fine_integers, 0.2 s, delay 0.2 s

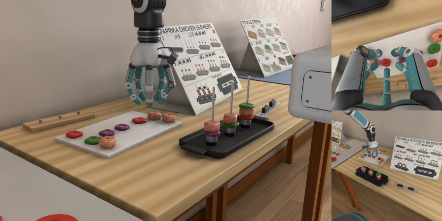R 628 -54 94, 0 -1 -100, 93 38 0, 45, tips 0 -30 147, 29 -10 146, 18 25 147, -18 25 146, -29 -9 147. Base. Camera 17 628 334, 61 -74 -29, -77 -63 0
62777,-5403,9430,17491,26069,-117,4548,0,-3031,14671,2932,-963,14625,1831,2525,14654,-1763,2517,14637,-2869,-944,14656,0,0,0

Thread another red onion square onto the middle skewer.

67707,-573,6980,16420,26719,30,4547,0,-3029,14676,2918,-968,14629,1832,2512,14658,-1749,2514,14641,-2916,-942,14658,-15,11,0
